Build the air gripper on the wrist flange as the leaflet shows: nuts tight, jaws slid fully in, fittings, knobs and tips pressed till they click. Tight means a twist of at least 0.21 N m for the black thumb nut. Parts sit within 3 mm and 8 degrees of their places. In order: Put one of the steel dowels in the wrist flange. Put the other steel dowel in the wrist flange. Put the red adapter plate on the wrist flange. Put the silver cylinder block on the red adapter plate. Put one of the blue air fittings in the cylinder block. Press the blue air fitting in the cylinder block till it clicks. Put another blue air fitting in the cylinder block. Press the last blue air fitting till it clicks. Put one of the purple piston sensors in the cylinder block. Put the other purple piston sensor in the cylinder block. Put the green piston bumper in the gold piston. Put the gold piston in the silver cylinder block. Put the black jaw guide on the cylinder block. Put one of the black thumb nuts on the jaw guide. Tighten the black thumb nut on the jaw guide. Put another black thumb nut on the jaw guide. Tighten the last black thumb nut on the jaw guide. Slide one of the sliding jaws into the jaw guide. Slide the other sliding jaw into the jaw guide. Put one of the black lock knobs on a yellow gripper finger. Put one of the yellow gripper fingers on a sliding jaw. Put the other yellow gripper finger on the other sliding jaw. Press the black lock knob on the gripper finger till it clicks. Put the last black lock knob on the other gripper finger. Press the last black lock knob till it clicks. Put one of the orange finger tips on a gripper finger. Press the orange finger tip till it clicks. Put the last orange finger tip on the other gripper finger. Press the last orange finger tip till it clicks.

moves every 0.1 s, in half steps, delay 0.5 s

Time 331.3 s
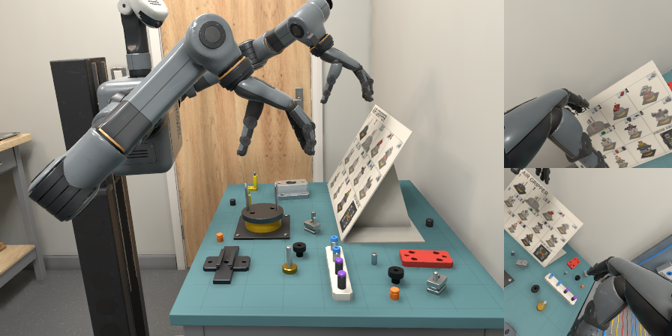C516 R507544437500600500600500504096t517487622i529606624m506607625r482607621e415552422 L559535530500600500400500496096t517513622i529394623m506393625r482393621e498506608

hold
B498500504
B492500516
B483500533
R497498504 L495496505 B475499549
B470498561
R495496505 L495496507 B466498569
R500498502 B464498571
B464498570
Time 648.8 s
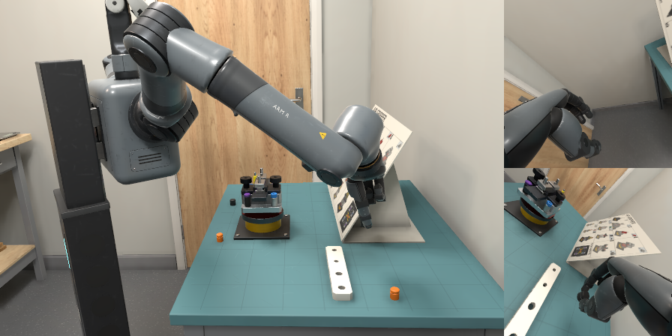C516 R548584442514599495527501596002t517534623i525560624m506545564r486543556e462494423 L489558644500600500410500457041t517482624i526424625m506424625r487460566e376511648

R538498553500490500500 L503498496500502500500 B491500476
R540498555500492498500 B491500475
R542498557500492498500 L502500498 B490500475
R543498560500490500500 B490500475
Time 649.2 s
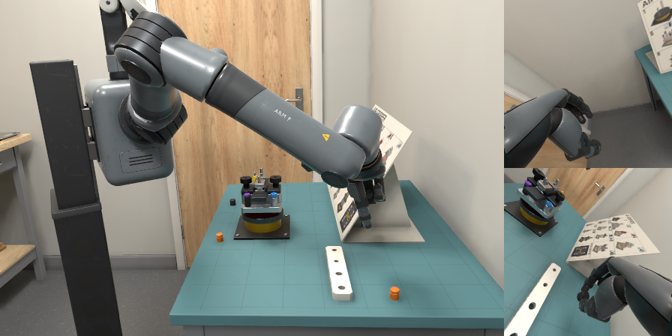C516 R548584441514599495527501596002t517534623i525560624m506545564r486543556e460498418 L494558637500600500407500462041t517482624i526424625m506424625r487460566e381511648

R543498560502490500500 B490500475
R543498560502490498500 B491500475
R543498558500490498500 B491500474
R545498558500490500500 B490500474
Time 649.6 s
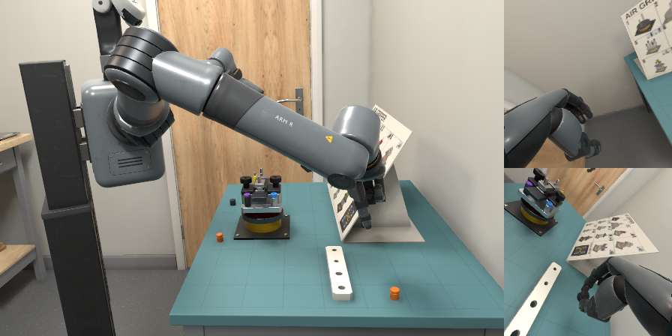C516 R548584440514599495528501596002t517534623i525560624m506545564r486543556e457504411 L499558628500600500405500470041t517482624i526424625m506424625r487460566e388512648

R545498560500490500500 L500500500 B490500475
R543498560500490498500 B490500475
R543498560500490498500 B491500475
R543498560500490500500 B491500475
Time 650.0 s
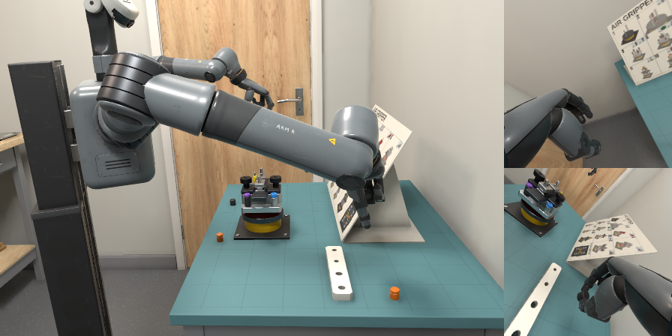C516 R547584440514599495527501596002t517534623i525560624m506545564r486543556e455513406 L503558618500600500403500477041t517482624i526424625m506424625r487460566e394512647

R543498558500490500500 B491500475
R543498558500492500500 L500500502 B491500476
R542498557500492500500 B491500476
R542498557500490500500 L498500502 B491500477
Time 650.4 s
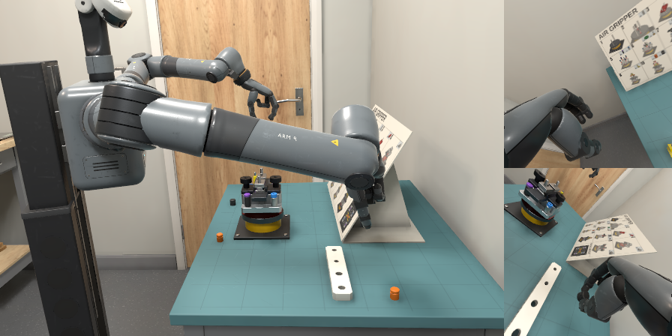C516 R547584440514599495527501596002t517534623i525560624m506545564r486543556e453522403 L506558609500600500401500485041t517482624i526424625m506424625r487460566e399512646

R540500557500490498500 B491500477
R540500555500490498500 L499500504 B492500478
R538498553500492500500 L497500504 B492500479
R538498553498492500500 L497500504500498500500 B492500480
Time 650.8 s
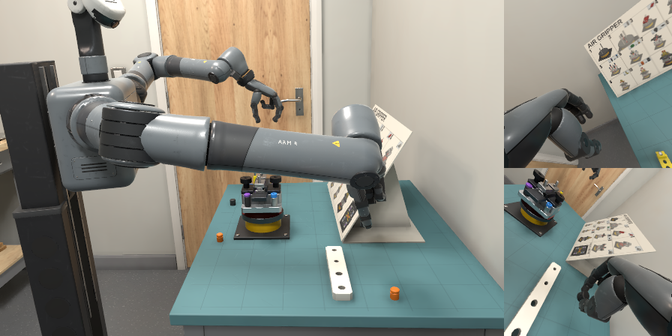C516 R548584440514599495528501596002t517534623i525560624m506545564r486543556e453528403 L508558600500600500400500492041t517482624i526424625m506424625r487460566e405512644

R536500552498492500500 L497500504 B492500480
R533500549500492498500 B493500481
R532498545500492498500 L497500504 B493500482
R532500543500492500500 L499500504 B494500483
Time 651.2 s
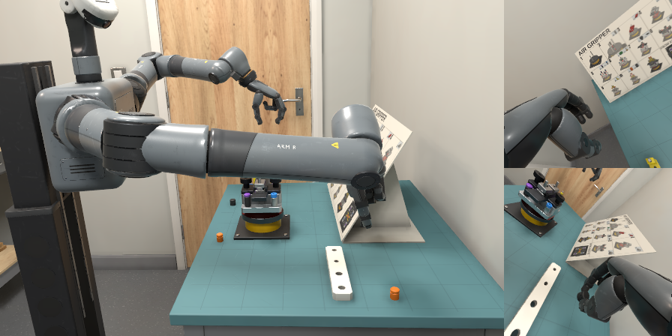C516 R548584440514599496527501596002t517534623i525560624m506545564r486543556e453531406 L510558592500600500400500499041t517482624i526424625m506424625r487460566e409511642

R530500545500492500500 L497500505 B494500484
R528500542500494500500 L497500505500498500500 B494500486
R525500538498494500500 L497500505 B494500487
R524498535498494500500 L497500505 B495500487
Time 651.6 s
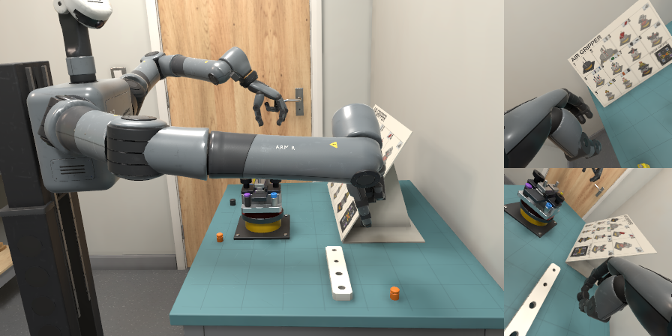C516 R548584441514599495526501596002t517534623i525560624m506545564r486543556e453533409 L510558585500600500400500503041t517482624i526424625m506424625r487460566e412511641

R522498533500496498500 L497500504 B496500488
R521500529500496498500 L499500504500498500500 B496500490
R519502526500496500500 L499500506 B497500491
R515500527500496500500 L497500505 B497500492
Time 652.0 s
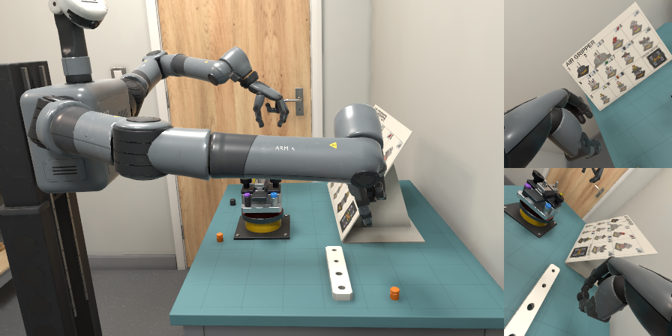C516 R549584442514599495526501597002t517534623i525560624m506545564r486543556e453534415 L510558580500600500400500507041t517482624i526424625m506424625r487460566e414510639

R513500525500496500500 L497500505 B498500494
R512500521500496500500 L497500505500498500500 B498500495
R511498516 L497500505 B498500496
R508500512498498500500 L497500505
